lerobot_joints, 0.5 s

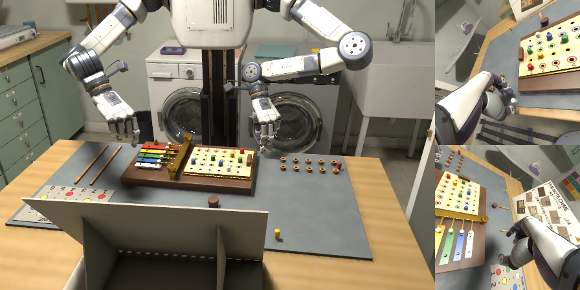R joints 39 41 -38 97 70 -71 -24, 559 -180 1022, 0 1 -100, 54 84 0, 30, tips 15 16 124, 15 77 125, 6 44 74, -10 40 66, -22 39 59. L joints 56 47 -117 136 7 -100 129, 318 191 910, 0 0 -100, -90 -44 0, 24, tips 15 -27 124, 24 -66 125, 6 -67 125, -10 -40 66, -21 -39 59. Torso joints 841. Base. Camera 1417 181 1490, -87 -11 -48, -12 99 -2
{"right_j1.pos": 38.8, "right_j2.pos": 41.2, "right_j3.pos": -37.7, "right_j4.pos": 97.5, "right_j5.pos": 69.7, "right_j6.pos": -70.6, "right_j7.pos": -23.9, "right_grip.pos": 31, "right_thumb_x.pos": 15.4, "right_thumb_y.pos": 15.7, "right_thumb_z.pos": 123.8, "right_index_x.pos": 15.1, "right_index_y.pos": 77.5, "right_index_z.pos": 125.1, "right_middle_x.pos": 6.4, "right_middle_y.pos": 43.7, "right_middle_z.pos": 74.0, "right_ring_x.pos": -9.7, "right_ring_y.pos": 40.0, "right_ring_z.pos": 66.0, "right_little_x.pos": -21.6, "right_little_y.pos": 38.9, "right_little_z.pos": 59.3, "left_j1.pos": 56.4, "left_j2.pos": 46.7, "left_j3.pos": -116.5, "left_j4.pos": 135.7, "left_j5.pos": 6.9, "left_j6.pos": -99.9, "left_j7.pos": 129.3, "left_grip.pos": 25, "left_thumb_x.pos": 14.8, "left_thumb_y.pos": -27.0, "left_thumb_z.pos": 124.0, "left_index_x.pos": 24.2, "left_index_y.pos": -66.1, "left_index_z.pos": 125.4, "left_middle_x.pos": 6.2, "left_middle_y.pos": -66.6, "left_middle_z.pos": 125.1, "left_ring_x.pos": -9.7, "left_ring_y.pos": -40.1, "left_ring_z.pos": 66.2, "left_little_x.pos": -21.2, "left_little_y.pos": -38.8, "left_little_z.pos": 59.3, "t1.pos": 841.1, "forward.pos": 0.0, "left.pos": 0.0, "turn_left.pos": 0.0}

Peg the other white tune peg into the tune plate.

{"right_j1.pos": 38.8, "right_j2.pos": 41.2, "right_j3.pos": -37.8, "right_j4.pos": 97.5, "right_j5.pos": 69.7, "right_j6.pos": -70.6, "right_j7.pos": -23.9, "right_grip.pos": 31, "right_thumb_x.pos": 15.8, "right_thumb_y.pos": 15.7, "right_thumb_z.pos": 123.9, "right_index_x.pos": 15.1, "right_index_y.pos": 77.5, "right_index_z.pos": 125.1, "right_middle_x.pos": 6.5, "right_middle_y.pos": 43.4, "right_middle_z.pos": 73.3, "right_ring_x.pos": -9.8, "right_ring_y.pos": 40.2, "right_ring_z.pos": 65.9, "right_little_x.pos": -21.4, "right_little_y.pos": 39.3, "right_little_z.pos": 59.2, "left_j1.pos": 53.8, "left_j2.pos": 45.7, "left_j3.pos": -117.1, "left_j4.pos": 131.7, "left_j5.pos": 4.5, "left_j6.pos": -97.5, "left_j7.pos": 130.0, "left_grip.pos": 26, "left_thumb_x.pos": 14.8, "left_thumb_y.pos": -27.1, "left_thumb_z.pos": 123.9, "left_index_x.pos": 24.2, "left_index_y.pos": -66.0, "left_index_z.pos": 125.4, "left_middle_x.pos": 6.2, "left_middle_y.pos": -66.5, "left_middle_z.pos": 125.1, "left_ring_x.pos": -9.7, "left_ring_y.pos": -39.9, "left_ring_z.pos": 65.8, "left_little_x.pos": -20.9, "left_little_y.pos": -38.6, "left_little_z.pos": 58.9, "t1.pos": 841.1, "forward.pos": 0.0, "left.pos": -0.1, "turn_left.pos": 0.0}
